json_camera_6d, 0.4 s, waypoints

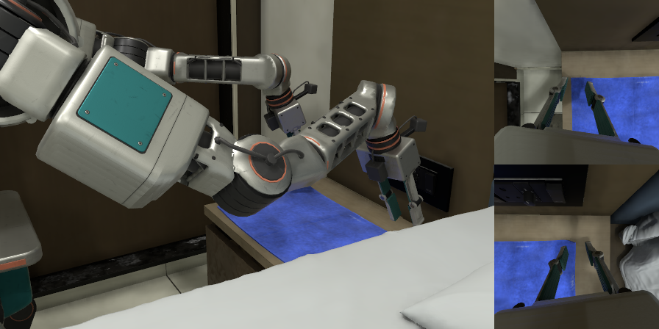R 321 100 1155, 36 78 50, 64 18 -74, 42. L 146 -11 1459, 36 79 50, 29 42 -86, 42. Camera 588, -1 -94 -35
{"right": {"position": [0.321, 0.100, 1.155], "rotation": [0.674, -0.593, 0.440, 0.644, 0.181, -0.743], "gripper": 0.042}, "left": {"position": [0.146, -0.011, 1.459], "rotation": [0.889, -0.452, 0.076, 0.287, 0.420, -0.861], "gripper": 0.042}}

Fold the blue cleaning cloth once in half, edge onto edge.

{"right": {"position": [0.312, 0.097, 1.154], "rotation": [0.793, -0.548, 0.265, 0.481, 0.298, -0.824], "gripper": 0.044}, "left": {"position": [0.141, -0.013, 1.451], "rotation": [0.796, -0.544, 0.265, 0.480, 0.300, -0.825], "gripper": 0.042}}
